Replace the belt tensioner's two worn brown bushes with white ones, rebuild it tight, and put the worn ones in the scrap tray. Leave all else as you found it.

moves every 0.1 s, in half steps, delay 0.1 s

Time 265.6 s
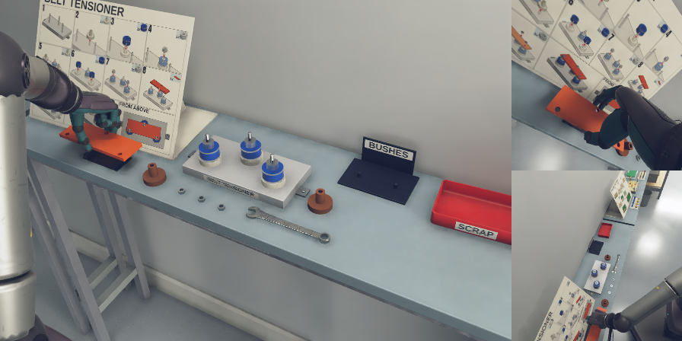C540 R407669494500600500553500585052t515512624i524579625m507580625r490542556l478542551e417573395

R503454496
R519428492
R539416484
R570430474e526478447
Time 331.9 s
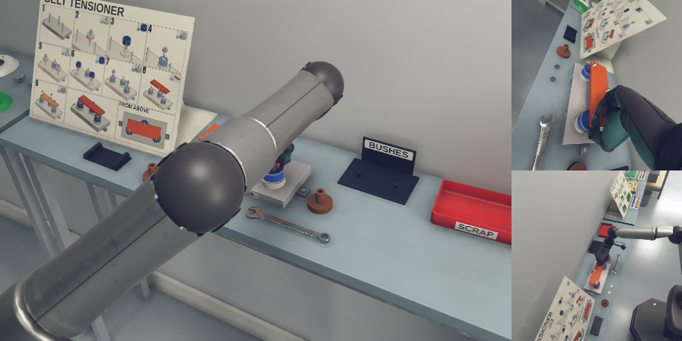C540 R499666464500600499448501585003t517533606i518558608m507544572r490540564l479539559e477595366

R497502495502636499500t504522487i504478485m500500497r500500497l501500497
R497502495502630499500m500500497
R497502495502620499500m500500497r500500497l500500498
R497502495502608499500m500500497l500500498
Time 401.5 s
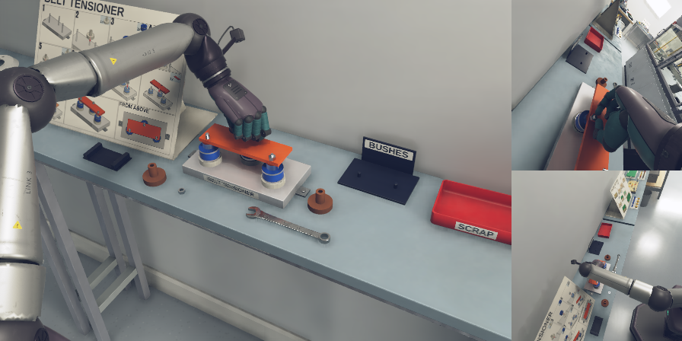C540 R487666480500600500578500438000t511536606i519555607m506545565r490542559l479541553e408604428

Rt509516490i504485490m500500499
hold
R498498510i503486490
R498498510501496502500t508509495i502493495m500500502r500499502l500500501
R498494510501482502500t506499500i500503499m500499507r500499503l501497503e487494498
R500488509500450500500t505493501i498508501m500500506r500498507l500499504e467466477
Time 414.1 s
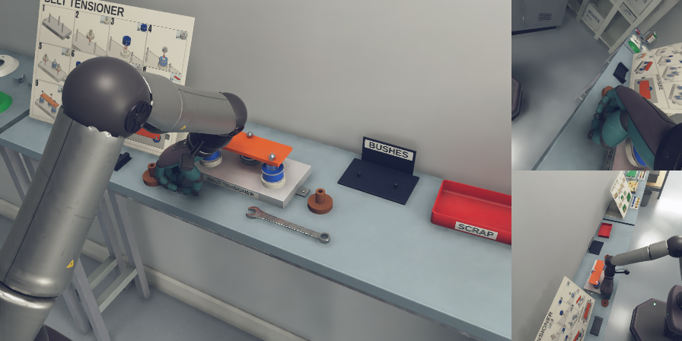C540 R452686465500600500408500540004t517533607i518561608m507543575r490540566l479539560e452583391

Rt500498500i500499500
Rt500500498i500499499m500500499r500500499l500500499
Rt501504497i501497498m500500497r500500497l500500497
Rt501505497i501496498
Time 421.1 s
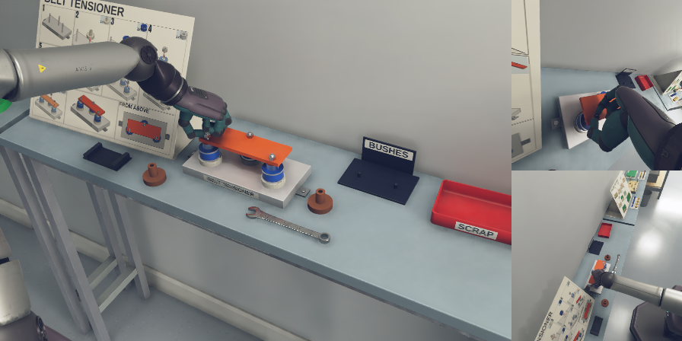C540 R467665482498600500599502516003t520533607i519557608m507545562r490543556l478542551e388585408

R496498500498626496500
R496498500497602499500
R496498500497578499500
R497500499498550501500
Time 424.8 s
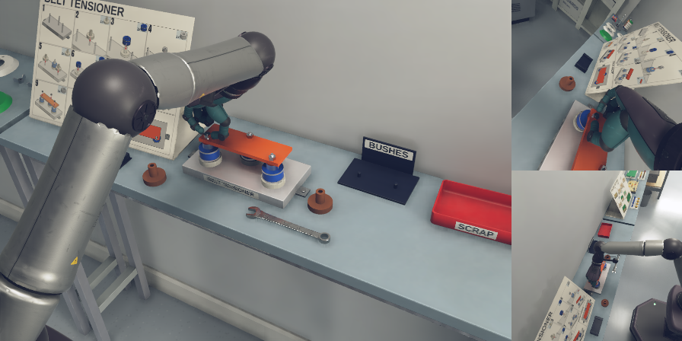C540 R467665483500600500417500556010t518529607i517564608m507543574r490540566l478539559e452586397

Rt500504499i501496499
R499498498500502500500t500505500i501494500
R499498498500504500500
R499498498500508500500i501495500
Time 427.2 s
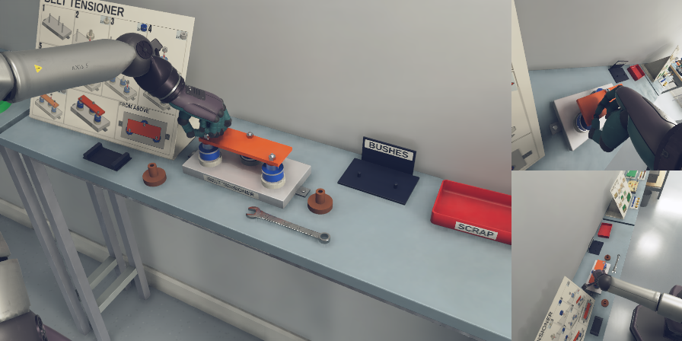C540 R467665482499600501600501492003t517534606i518557609m507545562r490542556l478542551e383594415

R496498500499608498500
R498500501497586499500
R498500501497562499500
R498500501498536501500
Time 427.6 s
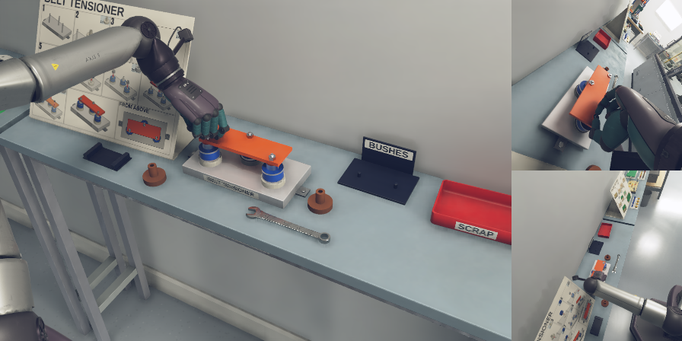C540 R466665482500600500584500446003t517534606i518557609m507545562r490542556l478542551e386604424

hold
hold
hold
hold
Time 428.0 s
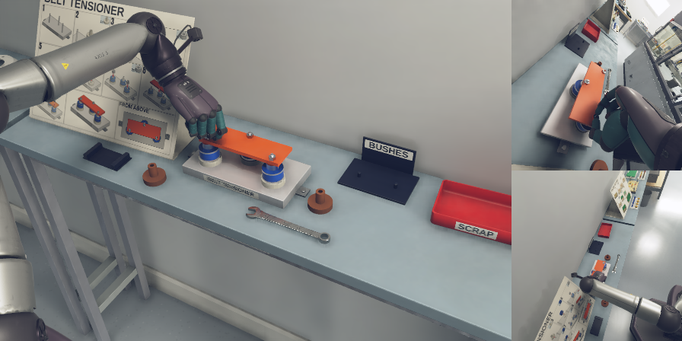C540 R466665482500600500578500437002t517534606i518557609m507545562r490542556l478542551e389607427

R500498500500494500500t501506497i501492495r500501500
R500496500500484500500t500502499i500498499r500501500
R500494500500462500500t500498500i500502500r500499500
R500494500500436500500t500496501i500504500r500499500
R501496497500408500500t500494501i499508500m500500501r500499501l500500501
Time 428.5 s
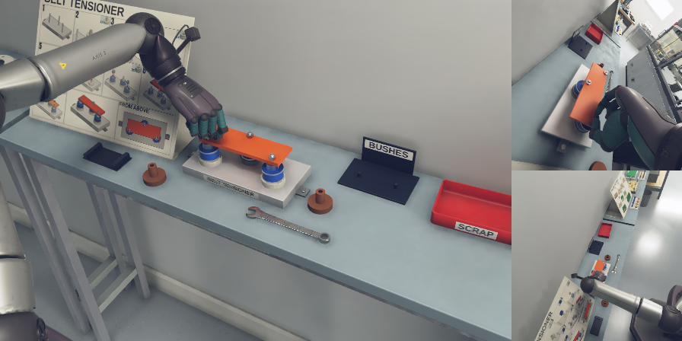C540 R466664482500600500582500443003t517534606i518558609m507545562r490543556l478542551e387605425

R503496496500384500500t500497500i499506499m500499505r500499504l500498504
R503498496500370500500m500498507l500499503
R501498497500364500500t501501499i500500499m500498508r500499507l500499504
R501502497502362499500t501501500m499500506l500500503
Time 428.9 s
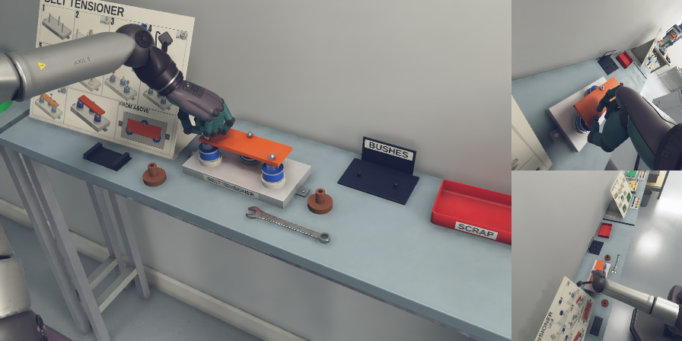C540 R467664482499600500600501506010t517529606i517565608m507544568r490541560l478541554e386588410

R501500497502362499500m499500504r500500504
R499498498504372498500r500500502l501500502
R500492500505386497500m500500502l501499503
R500490500505396497500
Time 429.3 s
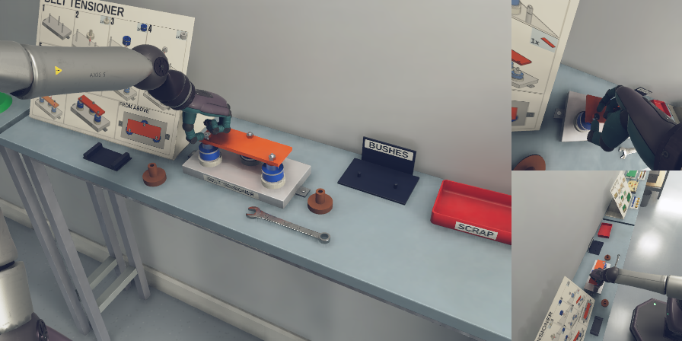C540 R467665482498600498570503571009t518530607i518565608m506543573r490540565l478540557e407573395

R500490500504400498500e629480445
R500490500504400500500e619496459
R501490502504396500500e615510473
R501492502504384503500
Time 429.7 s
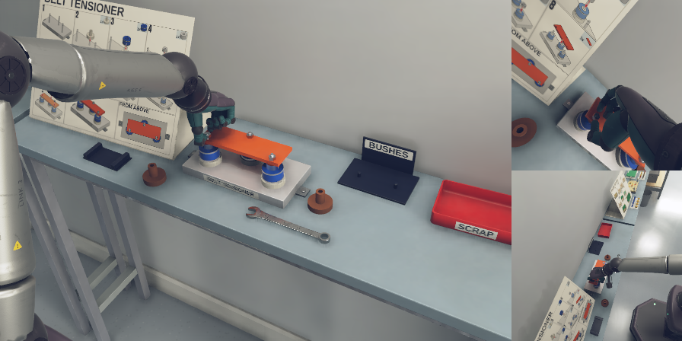C540 R467665482500600498523502597009t518530607i518565608m506543574r490540566l479539559e426571388

R501494502504372503500
R501494502504364503500
R500496500504368503500
R501500497502380504500
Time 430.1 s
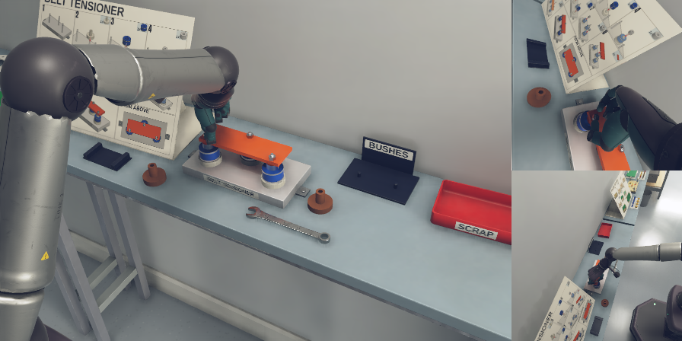C540 R467664483501600498464502593009t518530607i518565608m506543574r490540566l479539559e440576389

R503504496502404504500
R503504496500440504500
hold
hold
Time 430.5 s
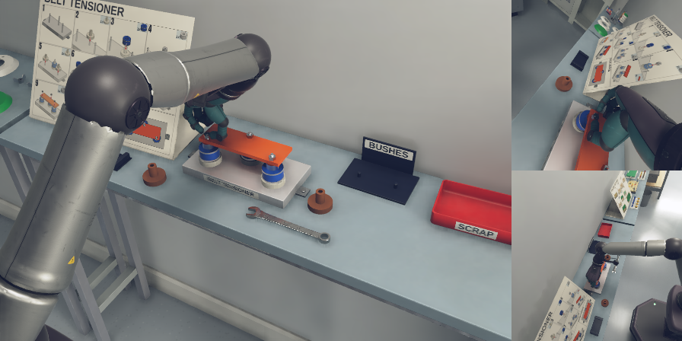C540 R467665483501600500420500559009t518530607i518565608m506543574r490540566l479539559e451585396

hold
hold
Rt500503500i501496500
R499498498500504500500t500504500i501495500
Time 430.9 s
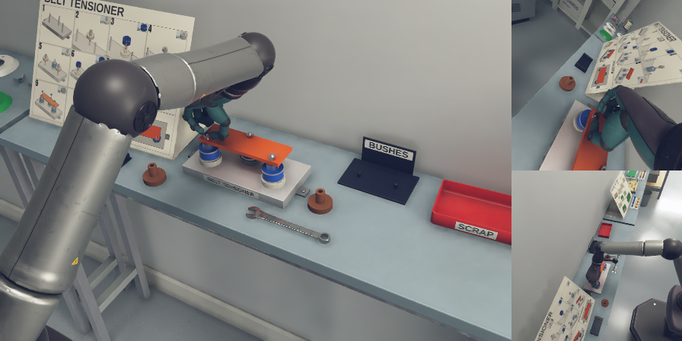C540 R467665483500600500417500556008t518530607i518564608m506543574r490540566l479539559e452587397

R498498496500506500500t500504500i501495500
R498498496500514500500i500495500
R501498497502532499500t500502500i500495500
R501498497502554499500t500498499i500499499
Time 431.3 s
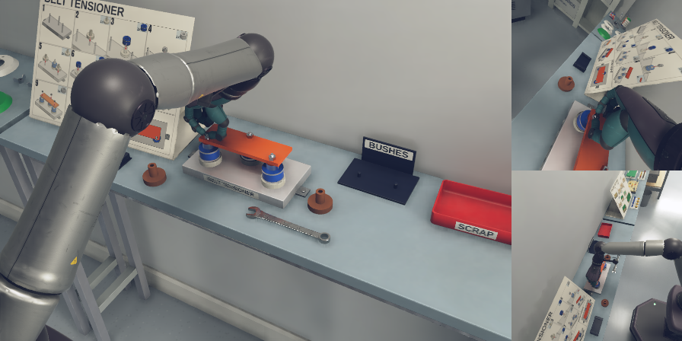C540 R467665483500600500421500562002t518534607i518558608m506543574r490540566l479539559e451585396

R501498497500582500500t501503497i501496497m500500498r500500499l500500499
R502498495500606500500t501508495i502492495m500500497r500500497l501500497e423440462
R502498495500622500500t501509496i502491495m500500497
R501498493502628499500t501510496i502489495m500500497r500500497
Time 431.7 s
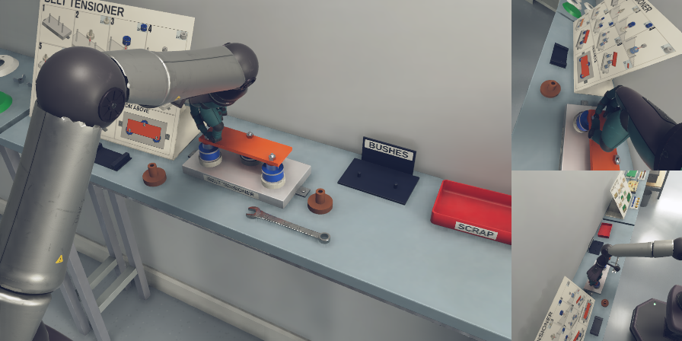C540 R467665483500600499454501589002t518534606i519558608m506543572r491540564l479540557e445579391

R499498494502622499500m500500497r500500497l500500498
R499500494502614499500i501489494m500500497l500500498
R497500495502606499500t501510495m500500497r499500497l500500498
R497500495502600499500m500500497r499500497l500501498
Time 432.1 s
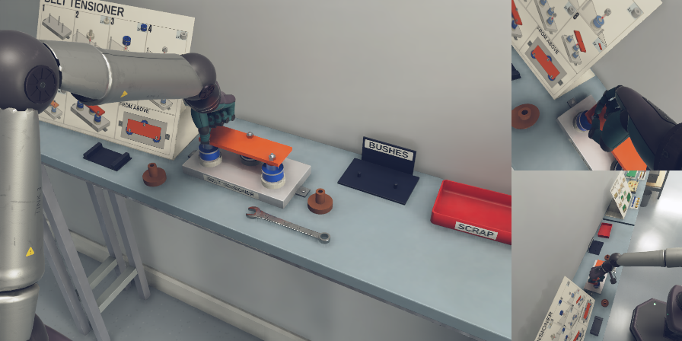C540 R467665483499600499519501598002t518534606i519558608m506543568r491540561l479540555e428571388

R498500496500596500500
R496502497499600498500m500500497r500501498l500501498e352534567
R496500497499608498500
R496500497498616496500
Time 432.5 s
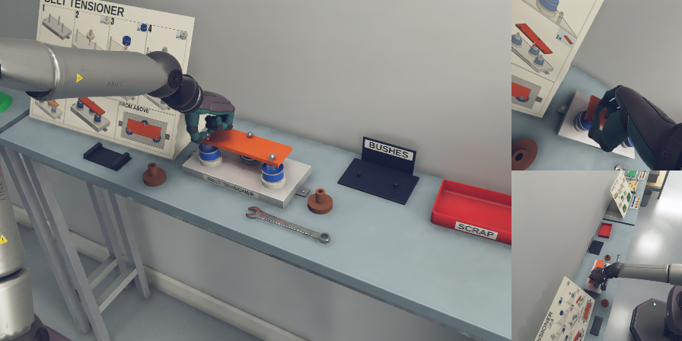C540 R467665482498600500573502568002t518534605i519558608m506543564r490541557l478541552e403574397

R496498497498624496500m500501498r500501499l500501499
R496498500498628496500
R496498500498632496500
R496498502498628496500m500501500r500502499
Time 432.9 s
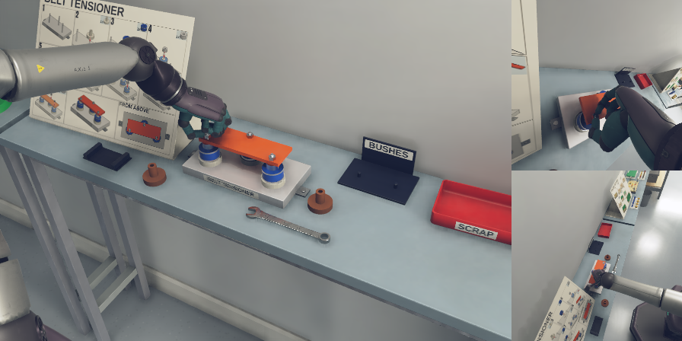C540 R467665482498600500600502506002t518534606i519558608m506544563r490541557l478542551e384590412

R496498502498620496500
R498500501499604498500e527592576
R498500501497580499500
R498500501497556499500
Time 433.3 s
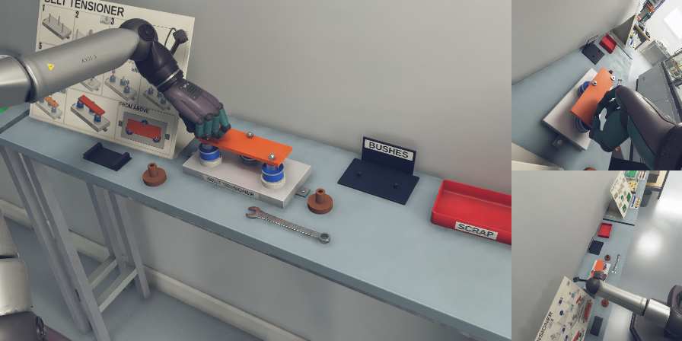C540 R466665482500600501586500449002t517534606i519558608m506545563r490543556l478542551e386604424

hold
hold
hold
hold
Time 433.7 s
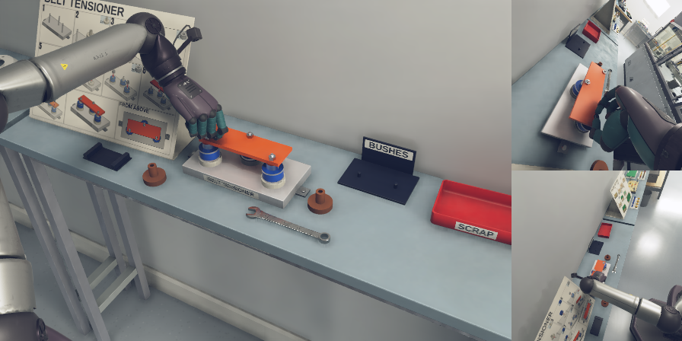C540 R466665482501600500578500438002t517534606i519558608m506545563r490543556l478542551e388607427

hold
R499498498501494502500t502505498i501494497
R499496498501486502500t500501500i500499500
R500496500500462500500t500498500i500502500
R502496499498438501500t500495501i500504500
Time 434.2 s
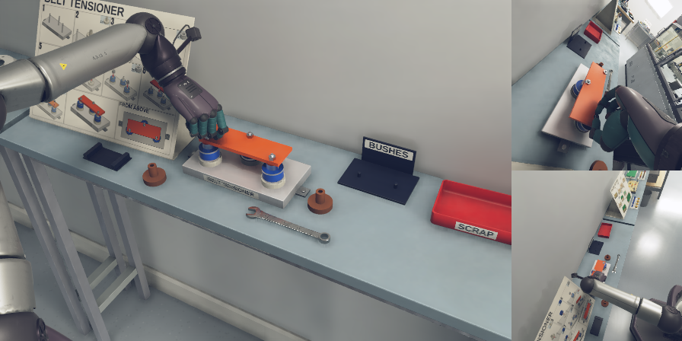C540 R466664482500600501581500441002t517534606i519558608m506545563r490543556l478542551e388607426

R501496497498408501500t500495500i500505500
R502496495500384500500t500497500i499505500m500499502r500499501l500499501
R502498495500370500500m500499505r500499502l500500503
R500500496502364499500t501500500m500500506r500498506l500499504
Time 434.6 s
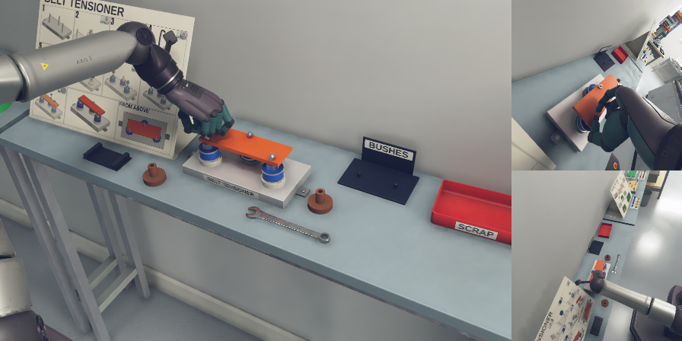C540 R467664482499600500599501487010t517530606i518564608m506545564r490542556l478541552e383597418

R501502497502362499500m500500506r500499504
R501500497502362499500m500500506r500497504l501497504
R500496500504372498500m500499505r500498503l501498503
R500492500505386497500r500499503l501499503
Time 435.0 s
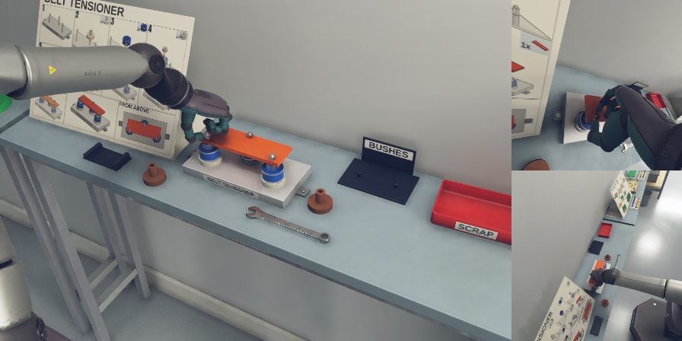C540 R467665482498600498576503565010t517530606i518565608m506544573r490539563l478539557e401575399

R500490500505396497500
R500490500504400498500r500500502
R500490500504400498500r500501501l500500501
R501490502504396500500r500501501e615510473
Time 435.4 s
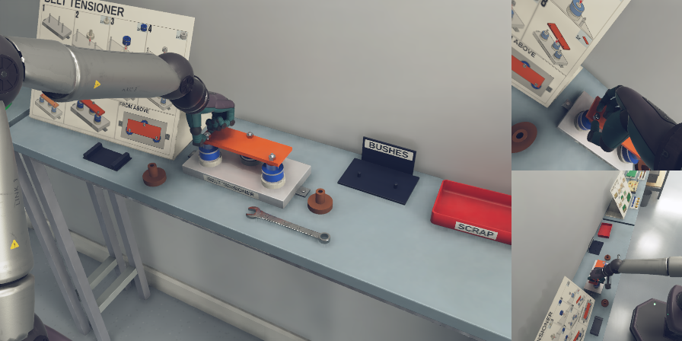C540 R467665482500600498529502596009t517530606i518565608m506543574r490539565l479539559e422571389

R501492502504384503500e613524492
R501492502504372503500
R501494502504364503500
R502496499505368504500
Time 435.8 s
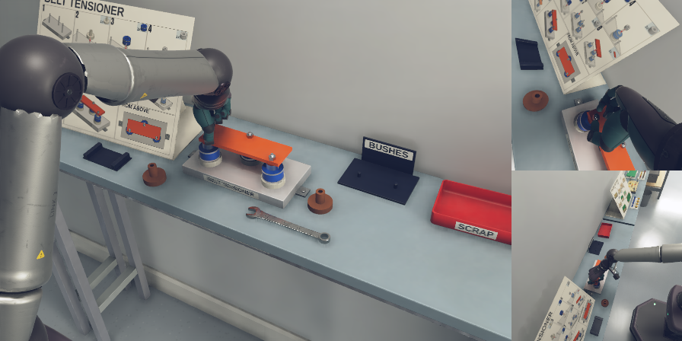C540 R466664483501600499464502593009t517530606i518565608m506543574r490540566l479539560e439575389

R502500499502380504500
R503504496502404504500
R503504496499440503500
R502502495499470503500
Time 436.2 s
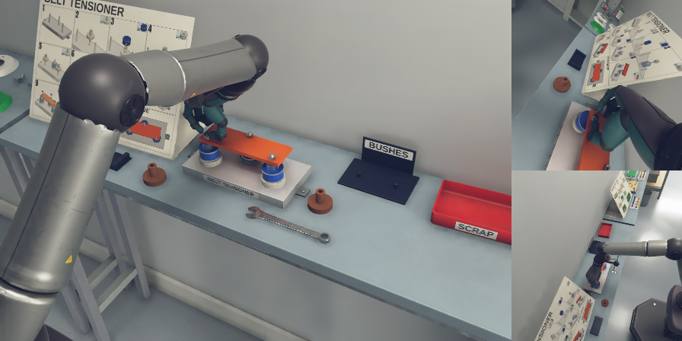C540 R467665483501600500420500559009t517530606i518565608m506543574r490540566l479539560e451585396

hold
hold
hold
R501500497500502500500t500503500i500496499
R501498497500504500500t500505500i500494499
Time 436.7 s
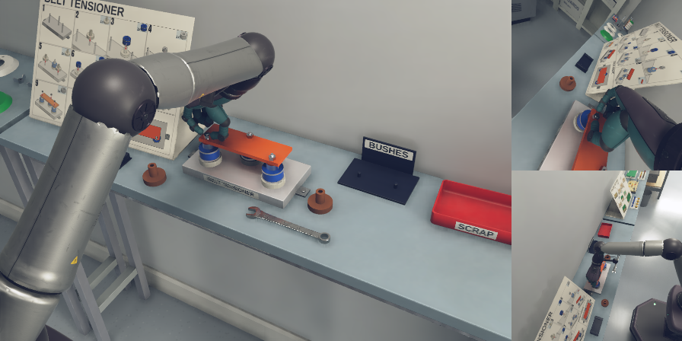C540 R467665483500600500417500555009t517530606i518565608m506543574r490540566l479539560e452586397

R501498497500508500500
R499498498500514500500i501495500
R501498497500532500500i500500501
R501498497500554500500t500498500i500499500
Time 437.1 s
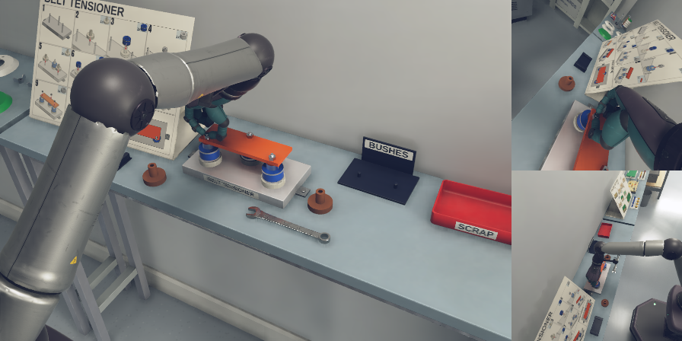C540 R467665483500600500420500560002t517534606i518559608m506543574r490540566l479539560e451585396

R501500497500582500500t500501498i500496497m500500499l500500499
R501498497502606499500t501505496i502492495m500500497r500500497l501500497
R502498495502622499500t501509495i502490494
R501498493502628499500i502491495m500500497r500500497l501501497
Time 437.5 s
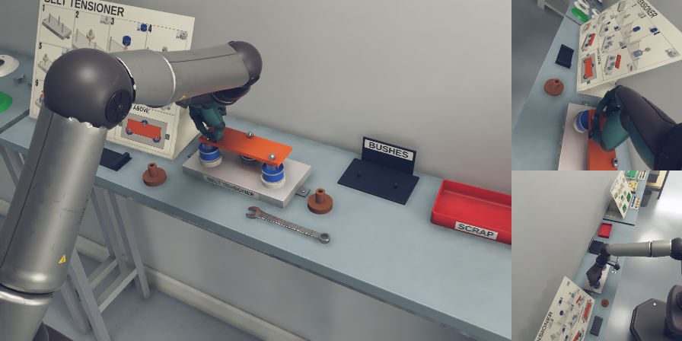C540 R467665483500600499454501589002t518534605i519559607m506543572r490540564l479539558e442576389

R499498494502622499500t501510496i502489495m500500497r500500497l501500497
R499498494502614499500m500500497l500500498
R497500495502606499500m500500497r500500497l500500498e374486524
R495500496502600499500m500500497r499500497l500500498
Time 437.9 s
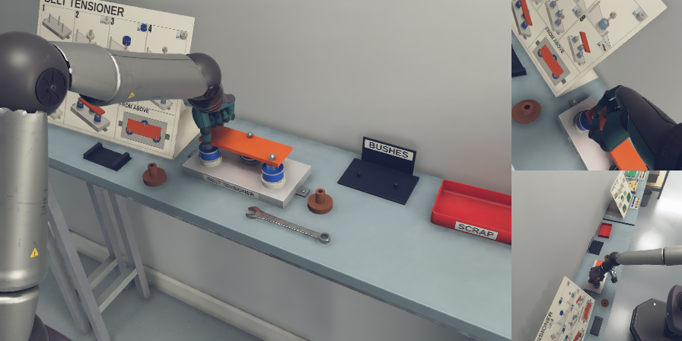C540 R467665483499600499519501598002t518534606i520559608m506544568r491540561l479539555e424571388

R496500497500596500500
R496502497500600500500m500500497r500501498l500501498
R496500497499608498500
R496500497498616496500
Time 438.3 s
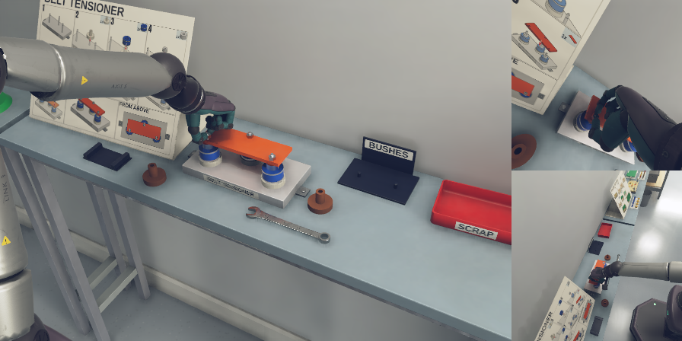C540 R467665482498600500568502574002t518534606i520558608m506544565r490540558l479540552e403574397

R496498500498624496500m500501498r499501499l500501499
R496498500498628496500e387620603
R496498500498632496500
R496498502498628496500m500501500r500502499l500501500
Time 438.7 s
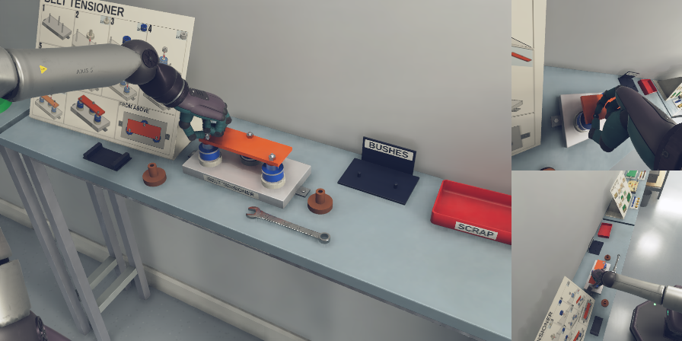C540 R467665482498600500599502515003t517534606i520558608m506545563r490541557l478541551e384590412

R496498502498620496500
R496500502496602497500
R497500499497580499500
R497502499498556501500
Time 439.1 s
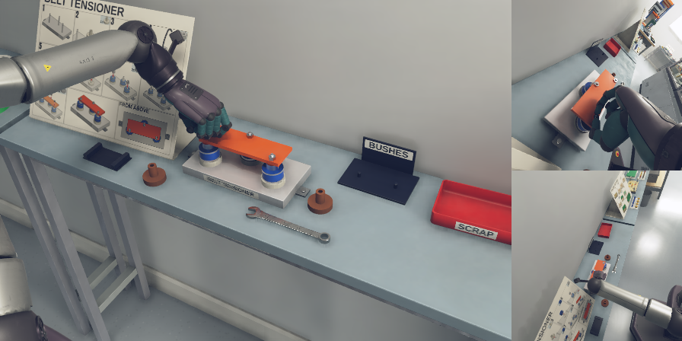C540 R466665482500600501591500459002t517534606i520557608m506545563r490543556l478542551e384602422

R497502499498532501500
Rt503510494
hold
hold
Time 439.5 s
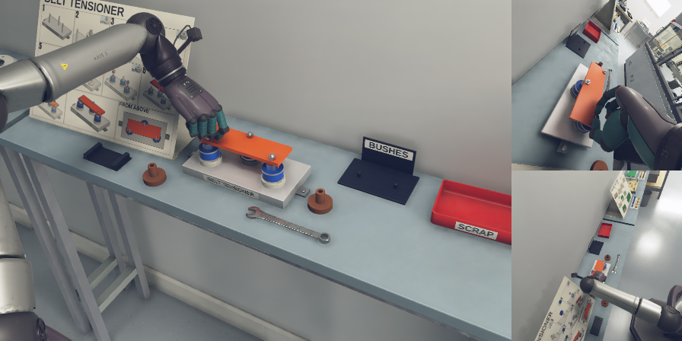C540 R466665482500600500578500438002t517534606i520557608m506545563r490543556l478542551e388607427

hold
R499500498500494500500t502506497i500494497
R500498500500484500500t500501500i500499500
R500496500500462500500t500498500i500502500
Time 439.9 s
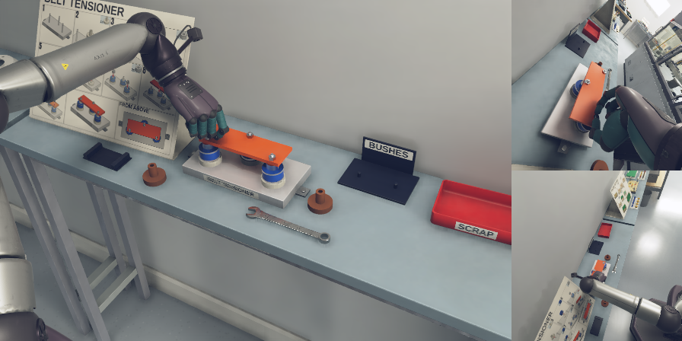C540 R466665482500600500579500439002t517534606i520557608m506545563r490543556l478542551e388607426

R499496498498436501500t500495501i500504500
R501496497498408501500t500495500i500505500
R502496495500386500500t500497500i499505500m500499503r500499502l500499501
R502498495500370500500m500499506r500497503l501498505
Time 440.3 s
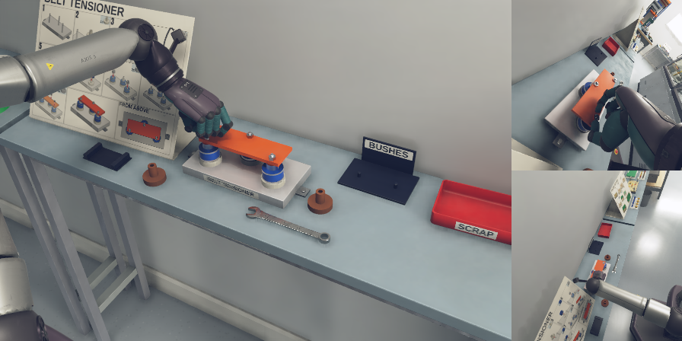C540 R466664483499600500595501470009t517530607i520562608m506545563r490543556l478542551e384601422

R501500497502364499500i498502500r500499505l500499503
R501500497502360499500m500500506r500499503l501499505
R501500497502362499500m500500505r500500502l501499504
R499496498504374498500m500499505r500500502
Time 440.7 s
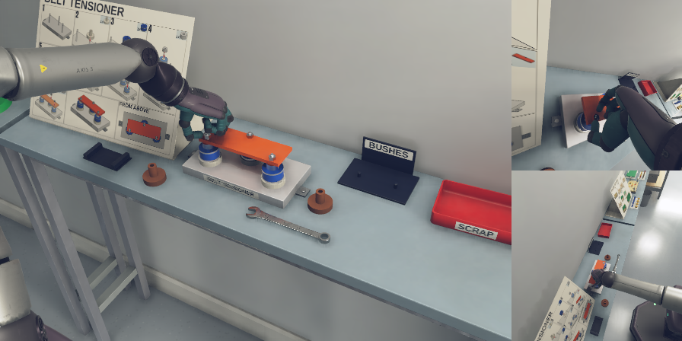C540 R467665482498600498586503551010t517529606i518564608m506544571r490541561l479540557e394579402

R500492500504386498500t501501500r500500502l500499502
R500490500505396497500r500500502
R500490500504400498500r500500502l500500501e631480444
R502490499504400500500r500500502e621496458
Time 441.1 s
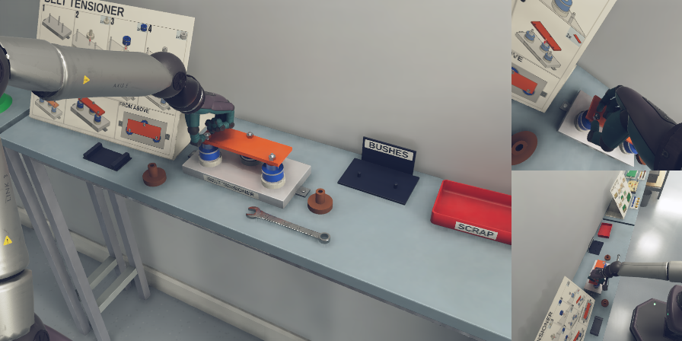C540 R467665482499600498542502591009t518530606i518565608m506543574r490541564l478539559e417571391

R501490502504396500500r500500502e615510473
R501492502504384503500
R501492502504372503500
R501494502504364503500
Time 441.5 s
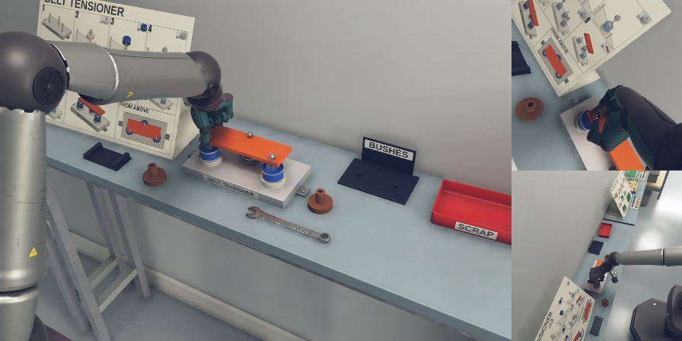C540 R466665483501600498483502598009t518530606i518565608m506543574r490541565l478539559e435573388

R503496501504366503500
R502500499502380504500
R503502496502406504500
R502504495500440504500
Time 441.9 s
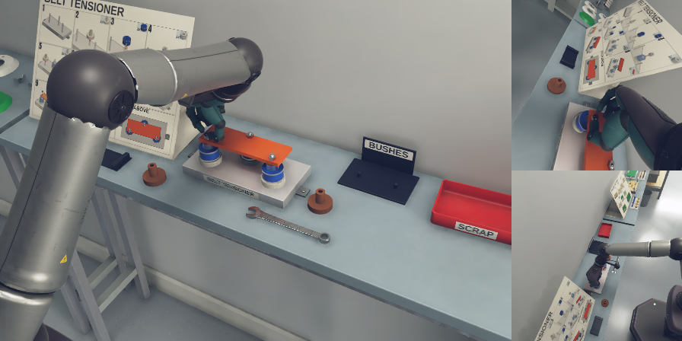C540 R466665484501600500429501570009t518530606i518565608m506543574r490541565l478539559e447581393

R502502495
hold
hold
hold
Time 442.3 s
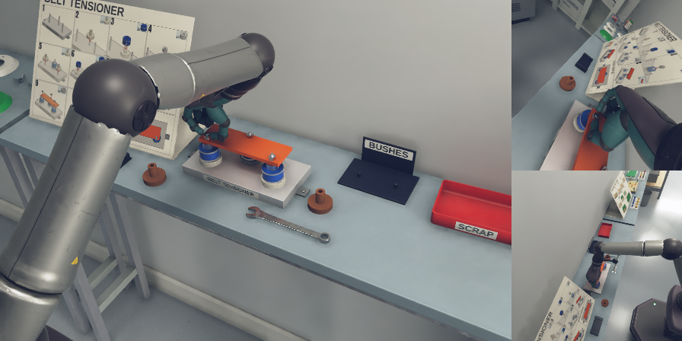C540 R467665483500600500417500556009t518530606i518565608m506543574r490541565l478539559e452586397

R499500498500502500500t499503500i500496500
R499498498500504500500t500504500i501495500
R499498498500508500500t500504500i501495500
R501498497502514499500i500495500
R501498497502530499500t500502500i500495500
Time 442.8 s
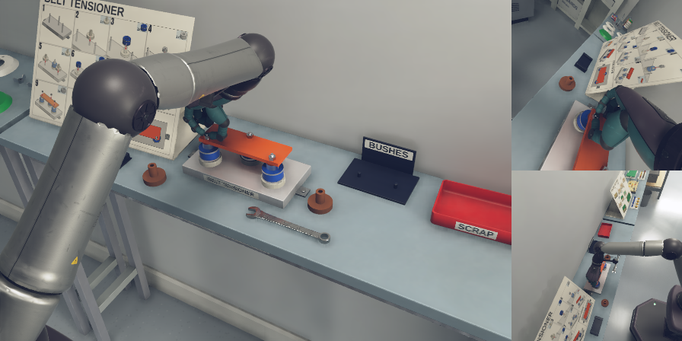C540 R467665483500600500418500557003t518534606i519560608m506543574r490541565l478539559e452586397

R501498497500552500500t500499499i500498499
R501500497500582500500t500503497i501495496m500500498r500500499l501500498
R503500496500606500500t501507495i502491494m500500497r500500497
R502498495500622500500t502509495i502491494m500500497l501500497e405438462
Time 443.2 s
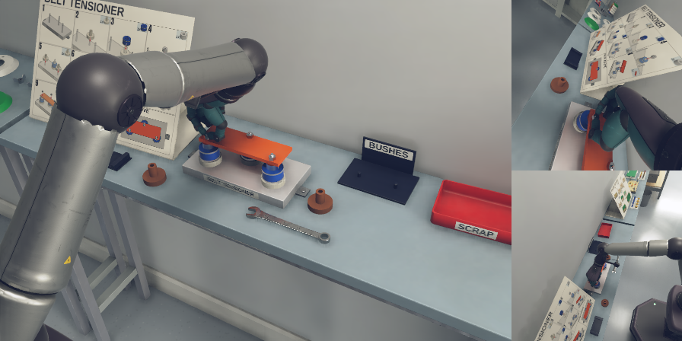C540 R467665483500600499440500580002t517534606i518558608m506543573r490541565l479539558e445579391

R501498493502628499500t501510496i502489495m500500497r500500497
R499498494502622499500m500500497r500500497l501500497
R499498494502614499500i502489494m500500497
R497500495502606499500m500500497r500500497l500500498
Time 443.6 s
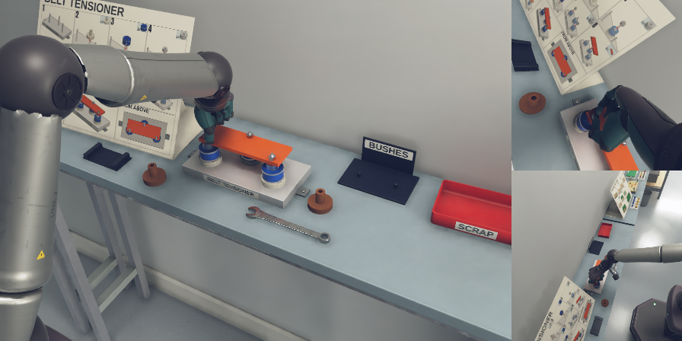C540 R467665483500600499496501600001t518534606i518558608m506543569r490541561l479539556e433572388

R497500495502600499500m500500497l500500498
R498500496500598500500m500500497r500501497
R498502496500600500500e351536568
R496502497499608498500m500501498l500501499
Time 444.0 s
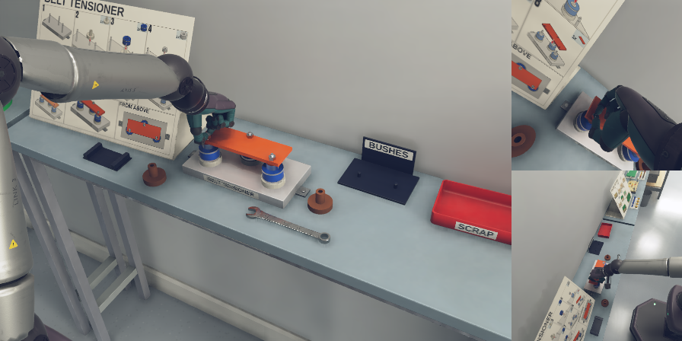C540 R467665482499600500551501586001t518534606i518558608m506543566r490541558l479539553e414571392

R496500497498616496500
R496498497498624496500m500501498r499501499l500501499
R497498499498628496500
R496498500498632496500
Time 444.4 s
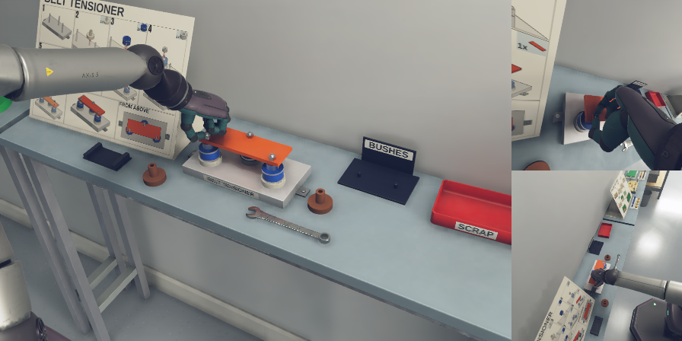C540 R467665482498600500595502533002t518534606i518558608m506544563r490542557l479540552e386586409

R496498502498628496500r500501499l500501499
R496500502498620496500
R496500502499602498500
R498500501497580499500
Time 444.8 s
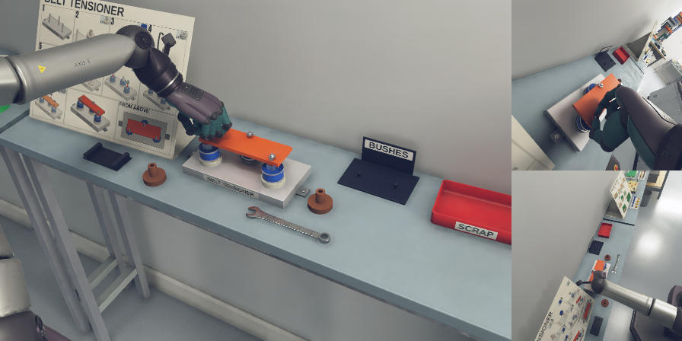C540 R466665482499600501596501472002t517534606i518558608m506545563r490543556l478541551e383599420

R498500501498556501500
R498500501498532501500
hold
hold
